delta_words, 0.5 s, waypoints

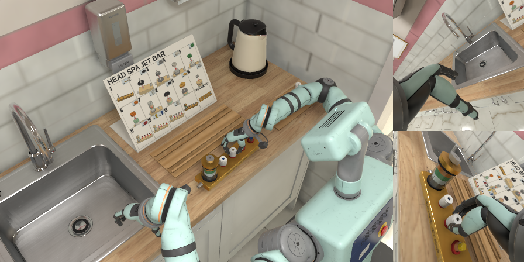R 121 1062 890, -1 100 0, -98 -1 18, 19, tips 13 24 104, 21 55 105, 6 56 105. L -148 846 469, -1 100 0, 93 1 -38, 81, tips 13 10 103, 18 -89 104, 3 -90 105. Base. Camera 1118, -1 73 68, 100 1 0

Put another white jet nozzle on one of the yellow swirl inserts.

R left 1 down 2 near 1 cw 32 tipright 1 close 15t501513496i499493498m500494498 L right 0 B500500500
